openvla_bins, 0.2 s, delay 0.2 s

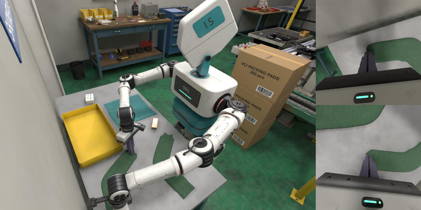R -144 258 953, 4 84 54, -48 49 -73, 2. L -155 454 705, -12 77 63, -44 -61 66, 3. Base. Camera 1636, 6 -78 -62

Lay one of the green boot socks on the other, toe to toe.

130 112 117 128 128 128 0 131 114 117 128 128 128 0 128 128 128
